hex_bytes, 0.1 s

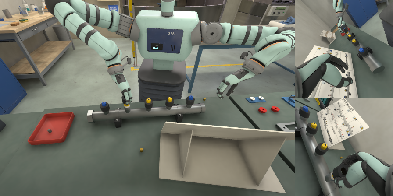R -92 386 443, 0 100 0, 46 0 -89, 32, tips 13 17 104, 20 61 105, 5 61 105. L 313 338 416, 0 100 0, 94 0 33, 25, tips 13 -21 105, 20 -58 106, 6 -58 106. Base. Camera 528, 0 65 76, 100 0 0

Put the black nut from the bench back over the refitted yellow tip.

8007FE84D800800800C8F800800800800800800800800800800800800800800800B26800800800800800800800800800800800800
